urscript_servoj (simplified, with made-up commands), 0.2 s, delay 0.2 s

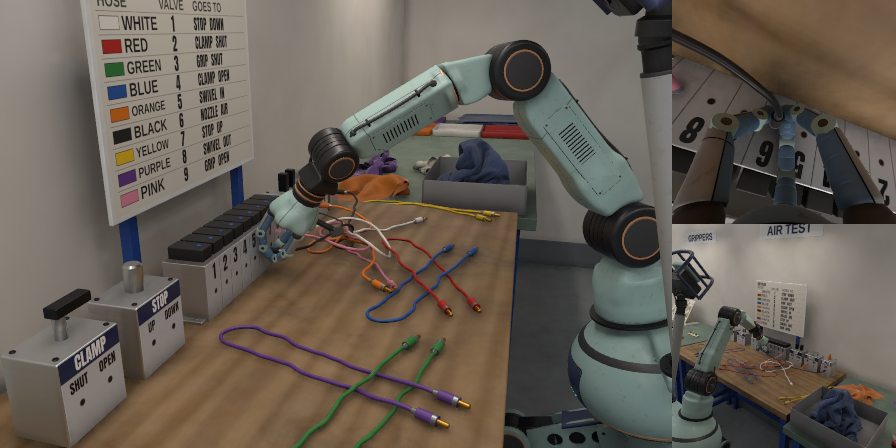R joints -22 20 87 -39 35 -31, 633 168 46, 57 -9 -82, 18 98 2, 7, tips 0 -19 147, 10 -5 146, 4 2 141. Torso joints 73. Base. Camera 179 1203 461, 28 -91 -30, -96 -29 -1
servoj([-0.3866, 0.3502, 1.5258, -0.6889, 0.6076, -0.5409])
rq_move(242)
set_thumb([0.000, -0.019, 0.147])
set_index([0.010, -0.005, 0.146])
set_middle([0.004, 0.002, 0.141])
set_torso([0.073])
set_base([0.000, 0.000, 0.0000])

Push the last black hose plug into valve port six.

servoj([-0.3849, 0.3600, 1.4956, -0.6557, 0.6346, -0.5806])
rq_move(233)
set_thumb([0.000, 0.004, 0.135])
set_index([-0.019, -0.011, 0.126])
set_middle([0.014, -0.008, 0.129])
set_base([0.000, 0.000, -0.0003])
